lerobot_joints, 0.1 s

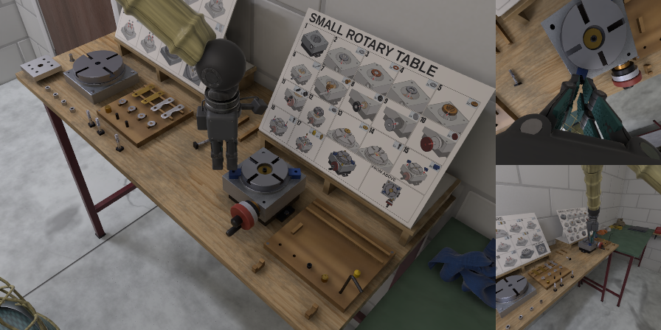R joints 129 -13 -45 109 -123 51 -19, 657 -476 986, 0 1 -100, -76 -65 -1, 9. Torso joints 655. Base. Camera 181 -946 1650, 53 45 -71, 65 -76 0
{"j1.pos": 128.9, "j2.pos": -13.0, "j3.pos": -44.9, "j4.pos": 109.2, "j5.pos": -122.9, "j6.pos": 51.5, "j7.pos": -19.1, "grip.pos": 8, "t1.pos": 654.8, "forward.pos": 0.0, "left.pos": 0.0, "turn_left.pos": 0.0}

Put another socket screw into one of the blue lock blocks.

{"j1.pos": 128.8, "j2.pos": -12.9, "j3.pos": -44.8, "j4.pos": 109.2, "j5.pos": -122.8, "j6.pos": 51.3, "j7.pos": -19.2, "grip.pos": 0, "t1.pos": 654.8, "forward.pos": 0.0, "left.pos": 0.0, "turn_left.pos": 0.0}
